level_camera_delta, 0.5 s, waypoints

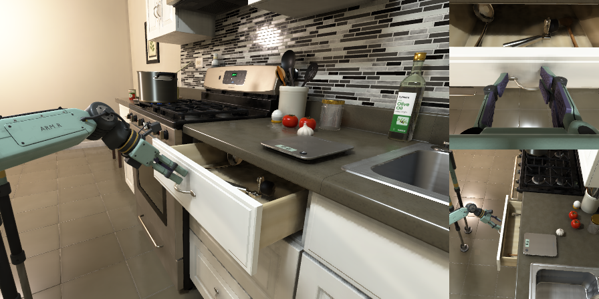R -138 261 650, 63 65 43, 57 0 -82, 60. Camera 363, 1 28 96, 100 -4 0

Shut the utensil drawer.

R598501567504500494500
